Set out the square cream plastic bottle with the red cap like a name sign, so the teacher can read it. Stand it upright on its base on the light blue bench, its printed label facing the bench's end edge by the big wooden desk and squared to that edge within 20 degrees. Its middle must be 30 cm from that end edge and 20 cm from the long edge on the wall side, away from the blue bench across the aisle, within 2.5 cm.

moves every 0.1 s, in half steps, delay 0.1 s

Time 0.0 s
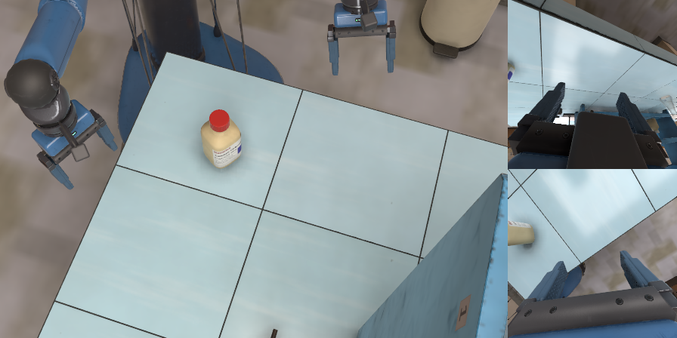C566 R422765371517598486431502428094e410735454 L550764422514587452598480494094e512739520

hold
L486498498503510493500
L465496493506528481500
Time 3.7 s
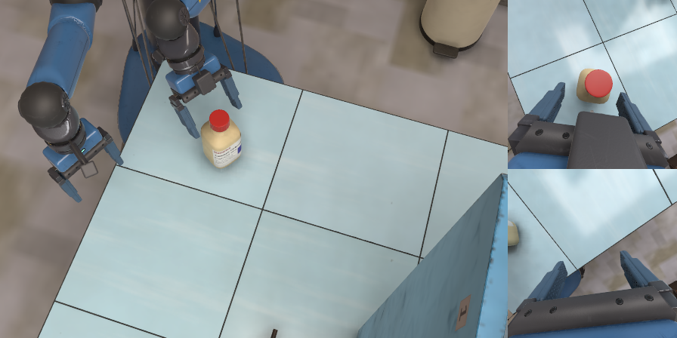C566 R422783371517598486431502427094e410752455 L478780402534585459422500437094e489748498

hold
hold
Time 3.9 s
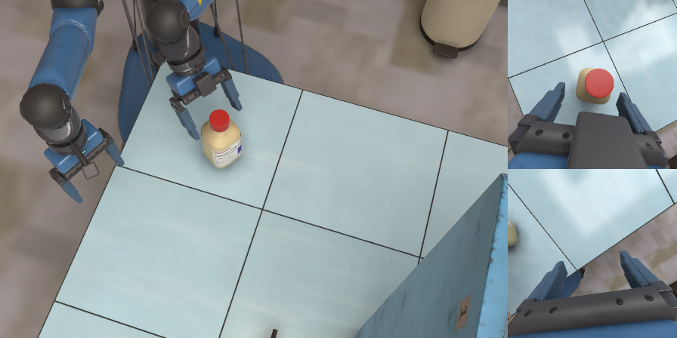C566 R422782371517598486431501427094e410752454 L478780401534585459422500437094e489748497

hold
hold
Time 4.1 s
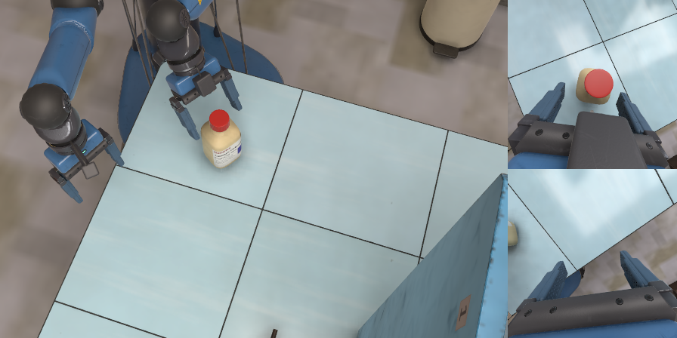C566 R422782371517598486431501427094e410752454 L478780402534585459422500437094e489748497

L506514488500504500500
L510526476500506500500
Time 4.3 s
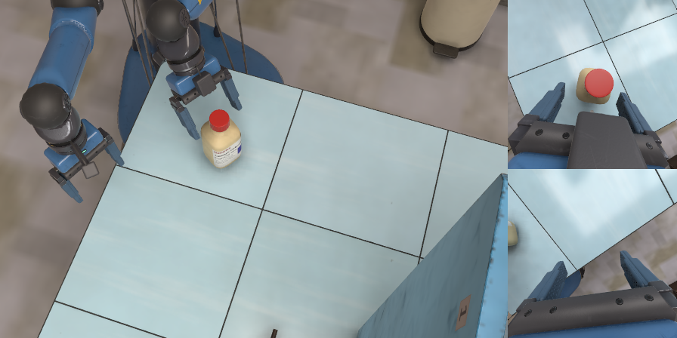C566 R422782371517598486431501427094e410752454 L479781401533585458421500438094e489748497

L511528475500504500500
L512528482
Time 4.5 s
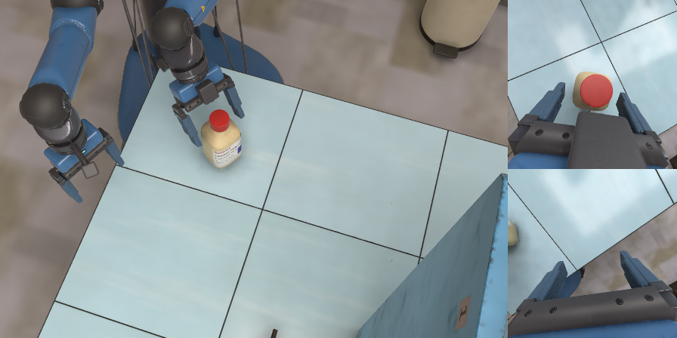C566 R422782371517598486431501427094e410752454 L481785397533585458420501440094e490748496

L509524489
L507516493498500501460
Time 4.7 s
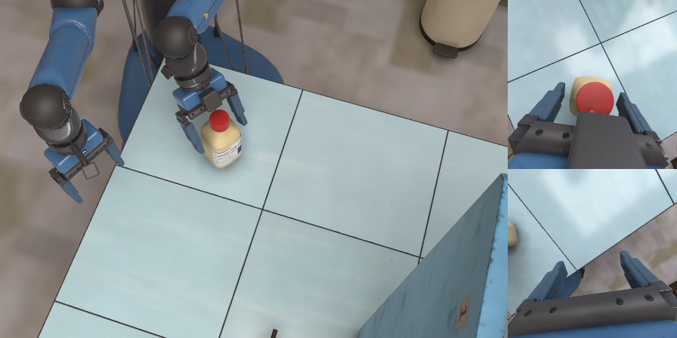C566 R422783371517598486431502427094e410752454 L481787396533585458420501440094e490747495

L504508495498500501460
L502504499500500500460
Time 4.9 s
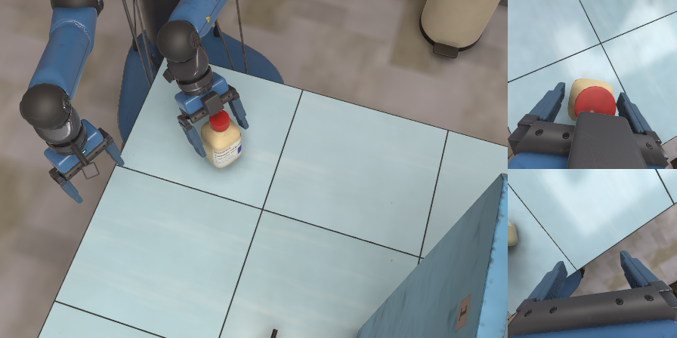C566 R422782371517598486431501427094e410752454 L482789395532585458420500440094e490747495

hold
hold
hold
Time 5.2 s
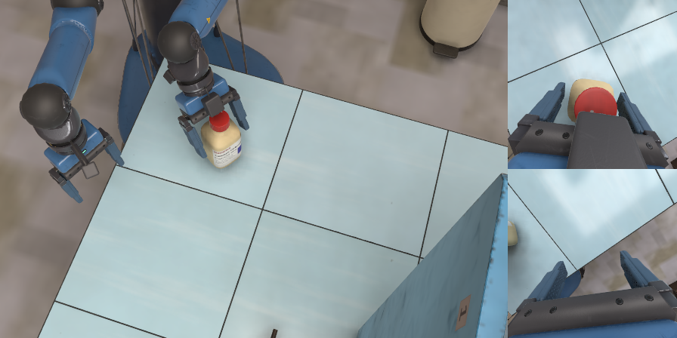C566 R422782371517598486431502427094e410752454 L482789395532585458420500440094e490747495

hold
L500500500500500500460
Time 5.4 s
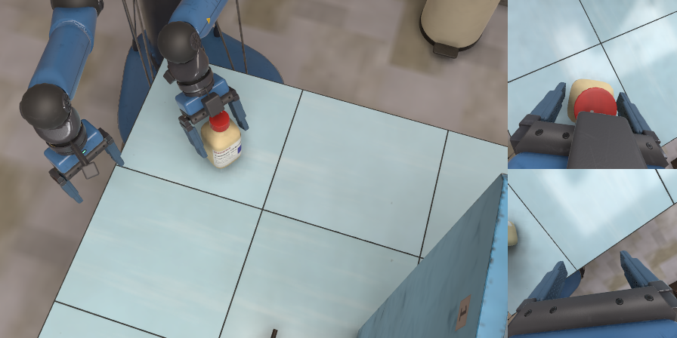C566 R422782371517598486431502427094e410752454 L482789395532585458420500440070e490747495

L500500500500500500460
L500500500500500500490
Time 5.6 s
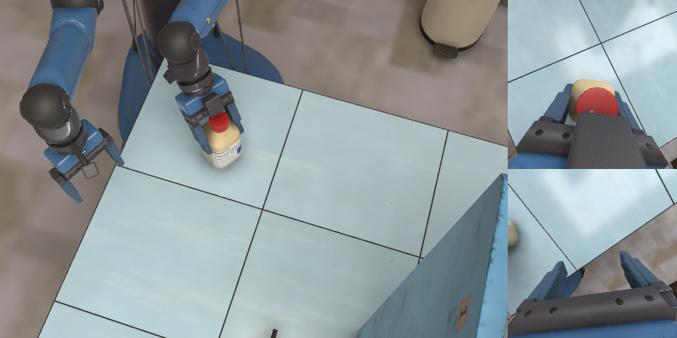C566 R422782371517598486431501427094e410752454 L482789395532585458420500440067e490747495

L500500500500500500490
L500500500500500500490
L500496500500502500500
L502482499500508500500
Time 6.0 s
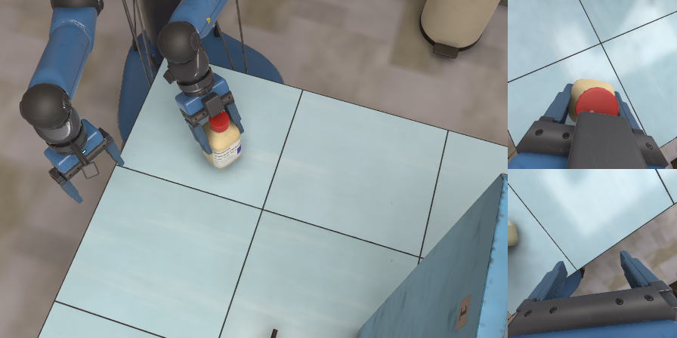C566 R422782371517598486431501427094e410752454 L482789395532585458420500440067e490747495

L503468498500518500500
L503468498500534500500
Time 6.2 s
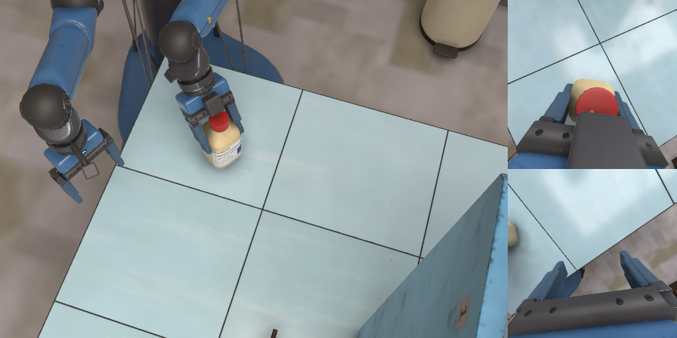C566 R422783371517598486431502427094e410752454 L482785395529585456416500446067e491748496

L502472499500550500500
L503476498500556500500
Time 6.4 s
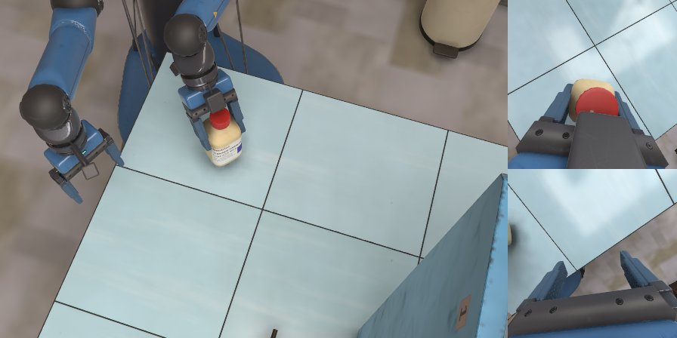C566 R422783371517598486431502427094e410752454 L482783395520585451407500462067e494749498

L506480498500558500500
L505482497497558500500
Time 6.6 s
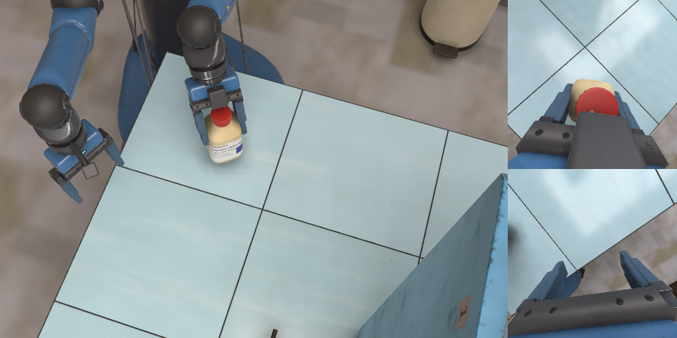C566 R422782371517598486431502427094e410752454 L483781394511585449402500478067e497750500

L508484497499556498500
L510484497500556500500
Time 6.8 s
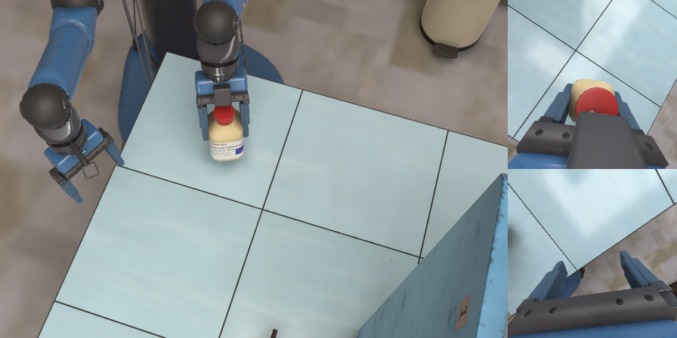C566 R422782371517598486431502427094e410752454 L483779394500585447400500501067e499751501

L512486499500558500500
L513490498500558500500
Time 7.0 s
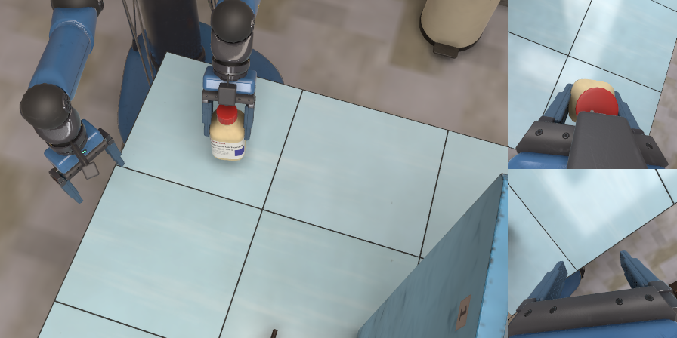C566 R422783371517598486431502427094e410752454 L485778394488585448403500522067e502751500

L513494498500558500500
L514496500500558500500
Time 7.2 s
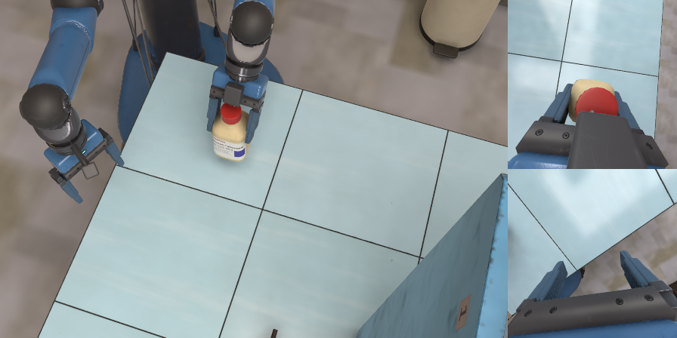C566 R422782371517598486431502427094e410752454 L486777393474585454413500549067e504750497

L516498501499558498500
L516498498499558498500
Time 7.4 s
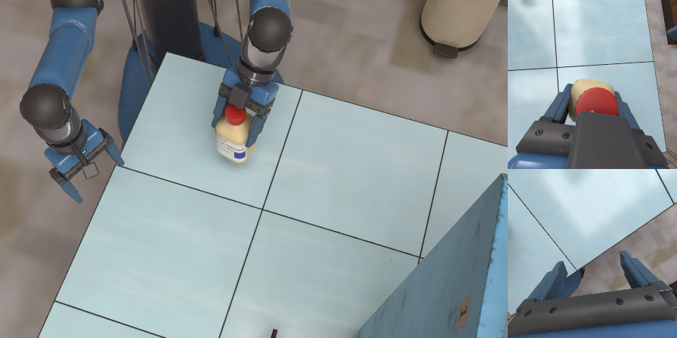C566 R422783371517598486431502427094e410752454 L488777393464585461426500567067e506748494

L517500500500556500500
L516500501500556500500
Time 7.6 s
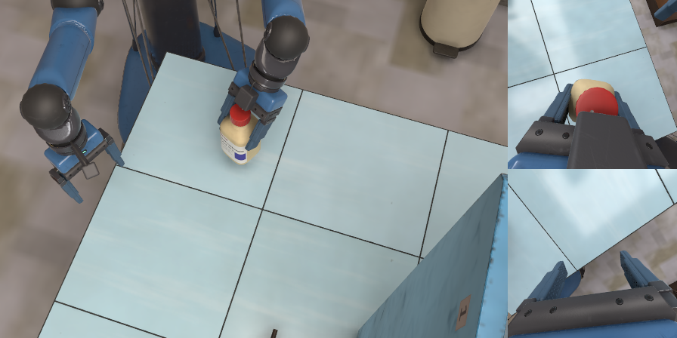C566 R422783371517598486431501427094e410752454 L489778393458585467438500578067e509745489

L517500503500558500500
L517502503500558500500
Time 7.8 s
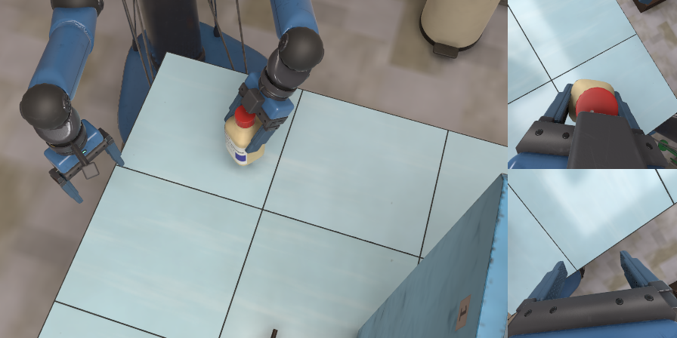C566 R422783371517598486431501427094e410752454 L491778393452585477457500590067e511742483

L518502502499558498500
L518502502499556498500
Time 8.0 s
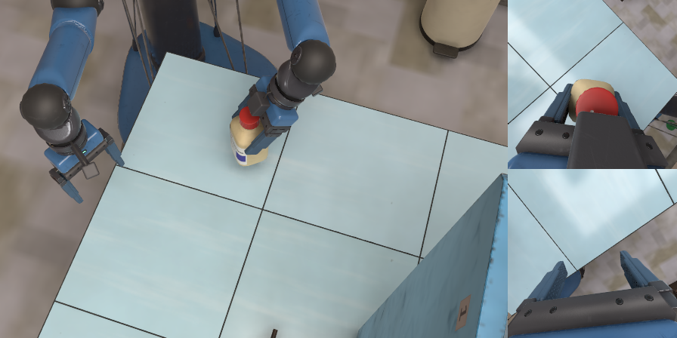C566 R422783371517598486431501427094e410752454 L493779393448585489478500598067e513737477

L516502501500554500500
L516504501500548500500
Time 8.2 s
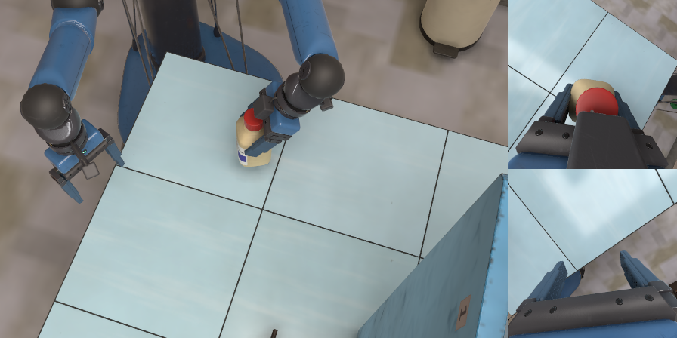C566 R422783371516598486431501427094e410752454 L495780393447584503505500600067e515731471

L516504501499540498500
L518506502499530498500
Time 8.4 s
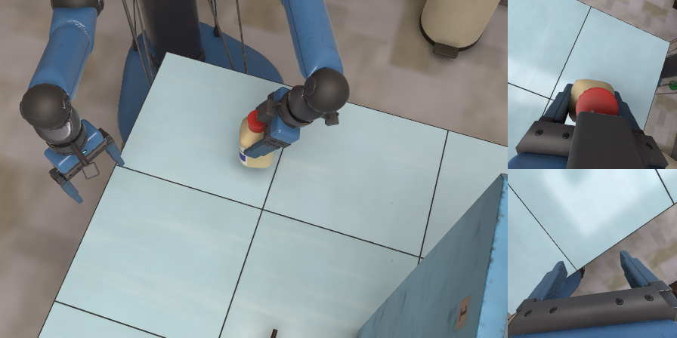C566 R422783371517598486431501427094e410752454 L497780393448585511521500598067e516725466

L519506499500522500500
L512502499500512500500
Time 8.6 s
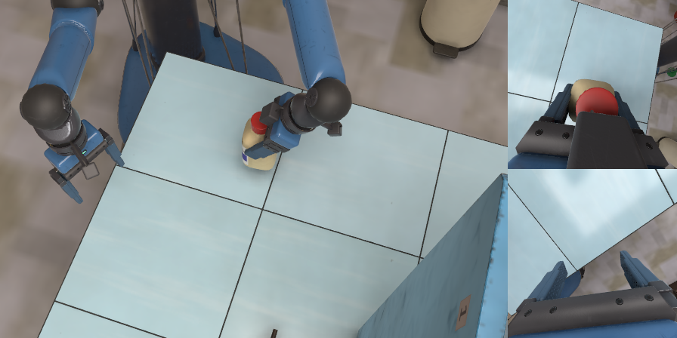C566 R422783371517598486431501427094e410752454 L499782393449584516529500596067e517720462

L504498499
hold
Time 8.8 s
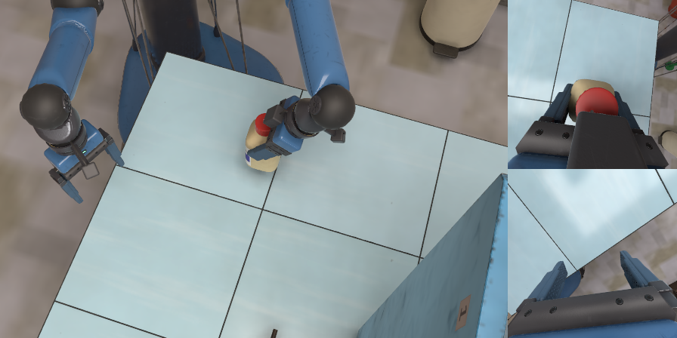C566 R422783371517598486431501427094e410752454 L500782393449585517531500595067e517719461

hold
hold
hold
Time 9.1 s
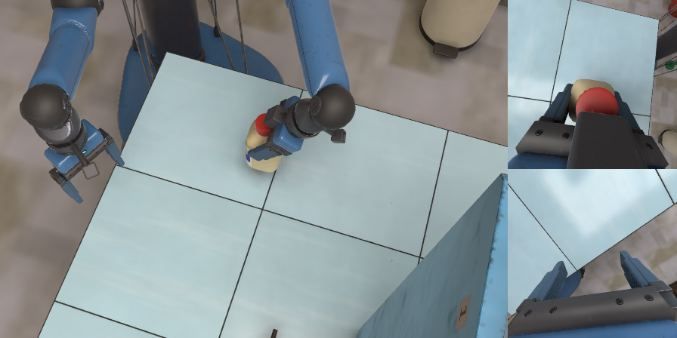C566 R422783371517598486431502427094e410752454 L500782393449585517531500595067e517719461

L498496501
hold
hold
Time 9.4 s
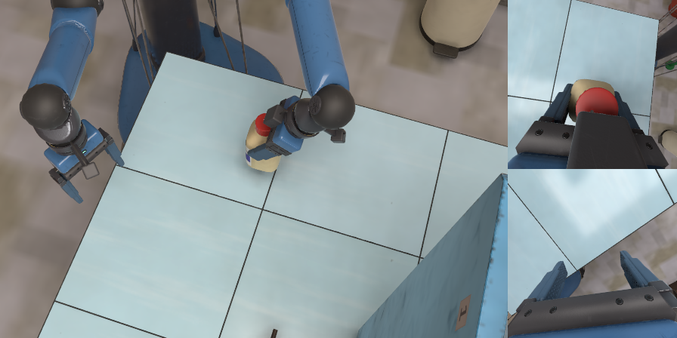C566 R422783371517598486431502427094e410752454 L500782393449585517531500595067e517719462

hold
L501510502
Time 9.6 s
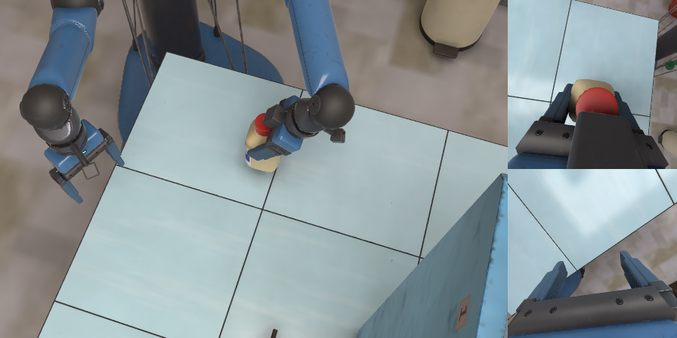C566 R422783371517598486431502427094e410752454 L500782393449585517531500595067e517719462

L501522502
L501524502
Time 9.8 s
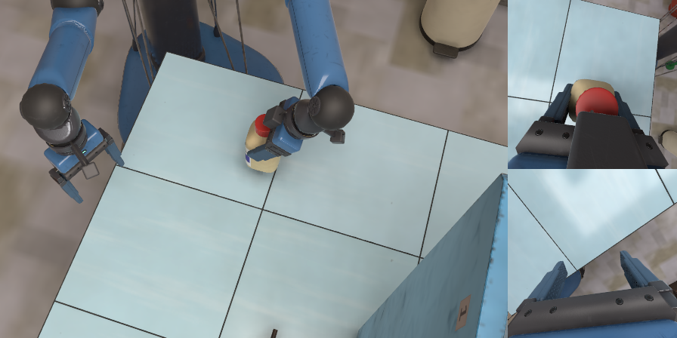C566 R422783371517598486431502427094e410752454 L500784393449585517531500595067e517719461

L500520500
L500514500
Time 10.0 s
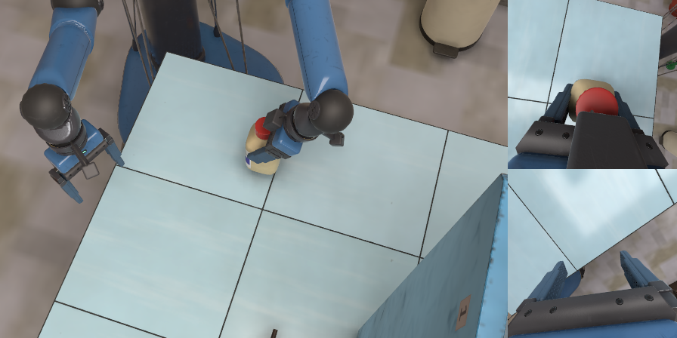C566 R422783371517598486431501427094e410752454 L500787393449585517531500595067e517717460

L500508500
hold
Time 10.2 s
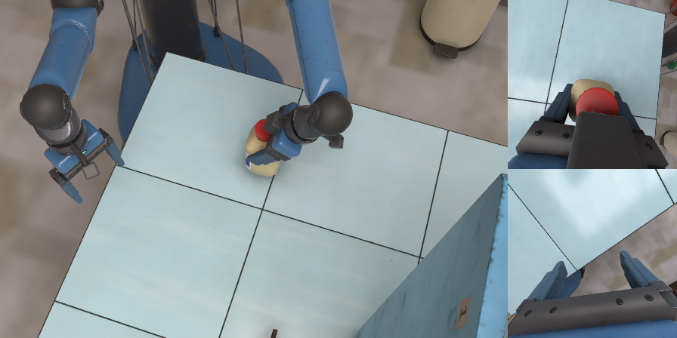C566 R422783371517598486431502427094e410752454 L500789393449585517531500595067e517716460

hold
L501498502
hold
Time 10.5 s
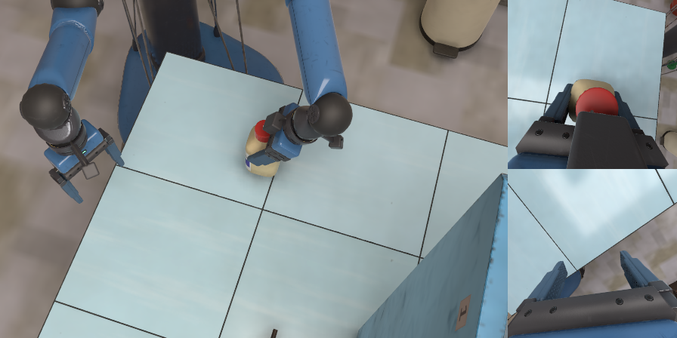C566 R422783371517598486431502427094e410752454 L500789393449585517531500595067e517716460

L500500500500500500527
hold
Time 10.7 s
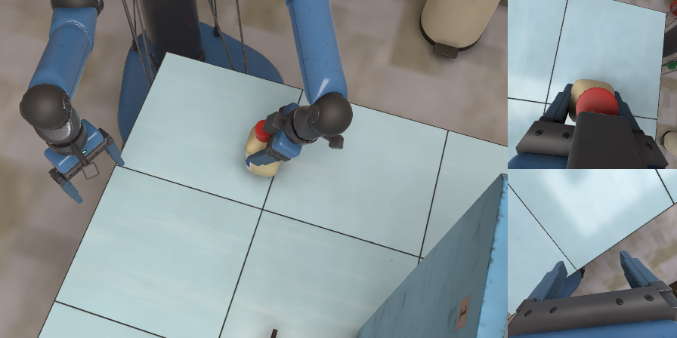C566 R422782371517598486431501427094e410752454 L500789393449585517531500595067e517716459

hold
hold
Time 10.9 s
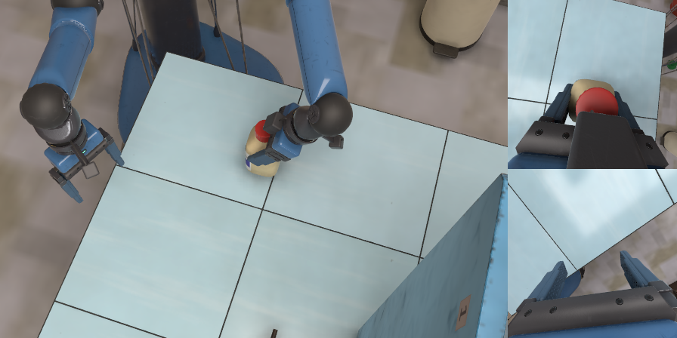C566 R422782371517598486431501427094e410752454 L500789393449585517531500595077e517716459

hold
hold
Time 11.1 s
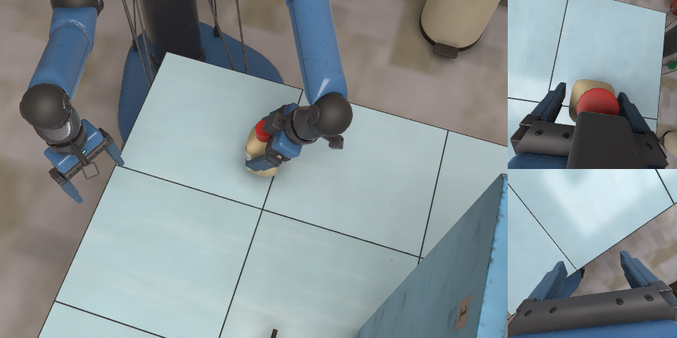C566 R422783371517598486431502427094e410752454 L500789393449585517531500595094e517716459

L503494500
L515474497
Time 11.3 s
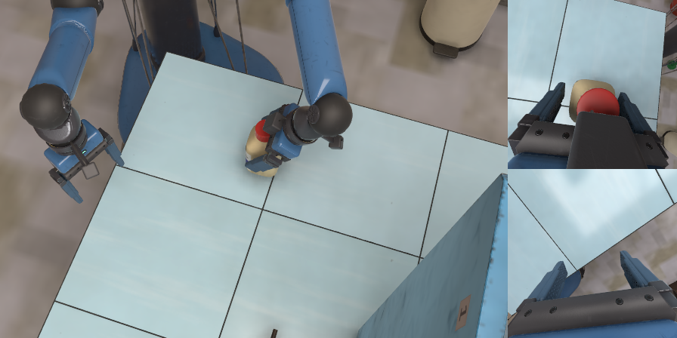C566 R422783371517598486431502427094e410752454 L500787393449585517531500595094e517716459

L529452492
L541432488
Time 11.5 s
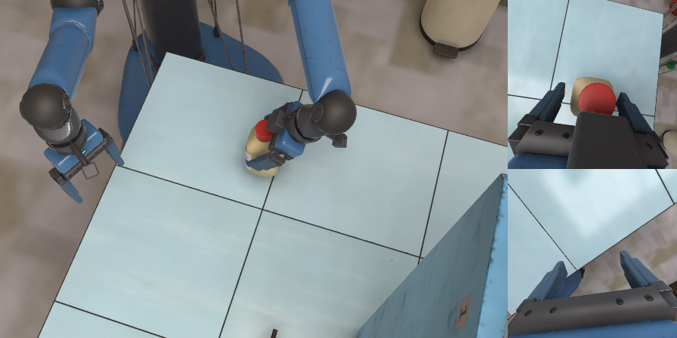C566 R422783371517598486431502427094e410752454 L504781392449585516531500595094e519716459

L547420486
L547420486
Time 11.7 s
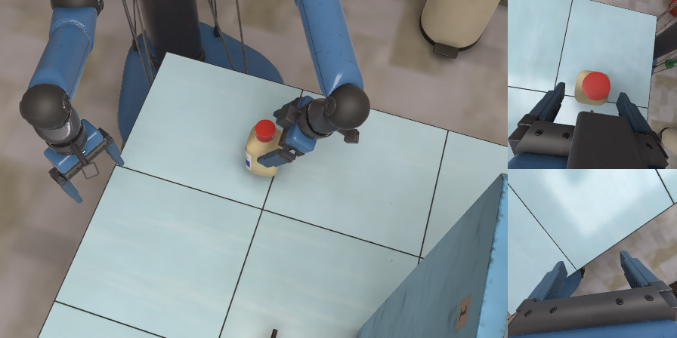C566 R422783371517598486431502427094e410752454 L508774391449585516531500595094e521713459

L544424486
L538436488
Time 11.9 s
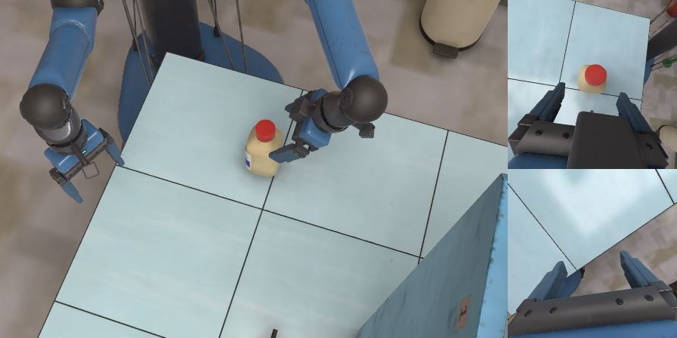C566 R422782371517598486431501427094e410752454 L514764388449585516531500595094e524709457

L529448492
L517472496
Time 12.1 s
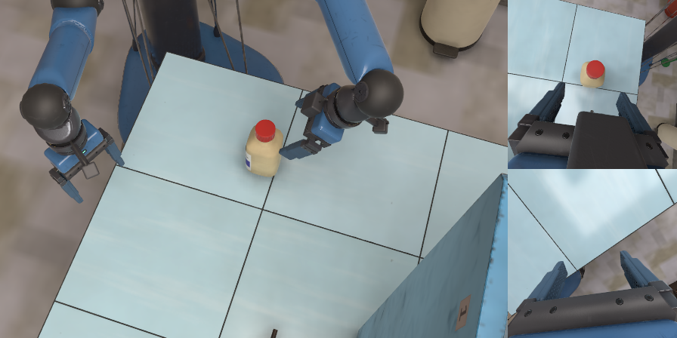C566 R422783371517598486431502427094e410752454 L517760388449585517531500595094e526706455

L506490498
hold
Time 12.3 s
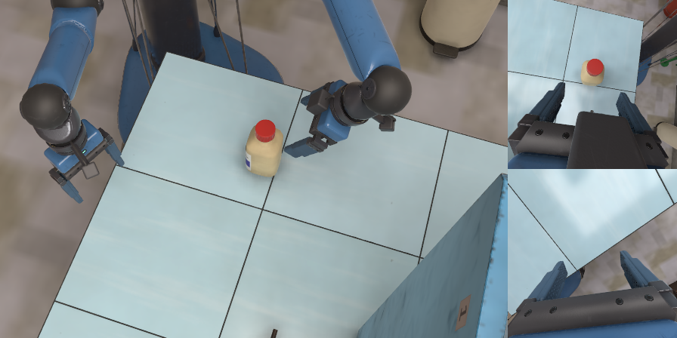C566 R422782371517598486431501427094e410752454 L517759388449585517531500595094e527704455

hold
hold
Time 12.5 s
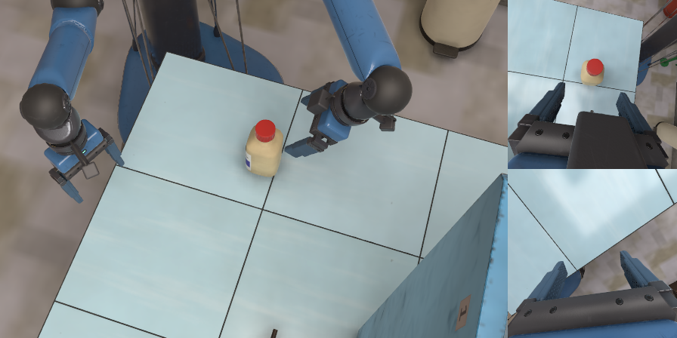C566 R422783371517598486431502427094e410752454 L517759388449585517531500595094e527704455

hold
hold
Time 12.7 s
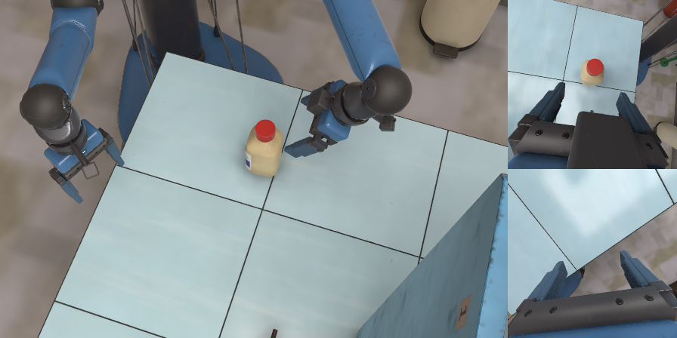C566 R422783371517598486431502427094e410752454 L517759388449585517531500595094e526705455

hold
hold
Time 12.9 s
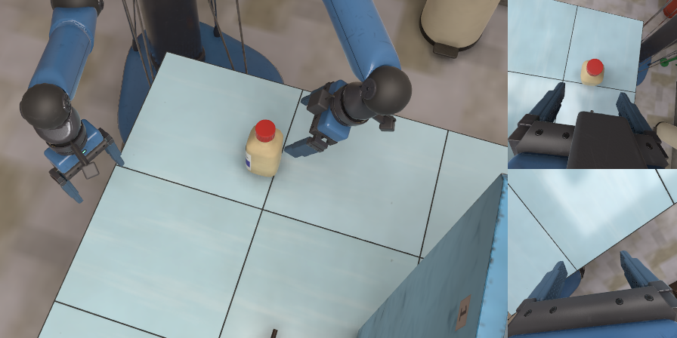C566 R422782371517598486431501427094e410752454 L517759388449585517531500595094e526705455

hold
hold
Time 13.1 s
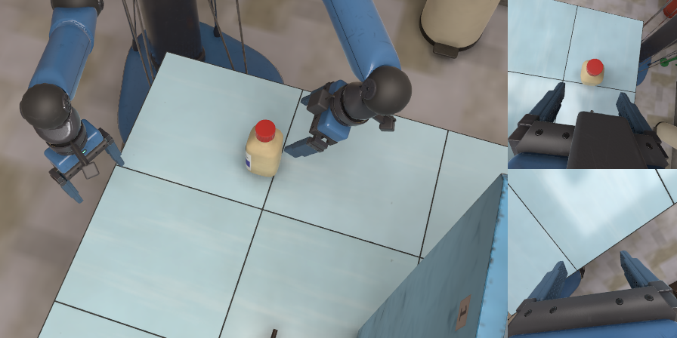C566 R422782371517598486431501427094e410752454 L517759388449585517531500595094e526705455

done
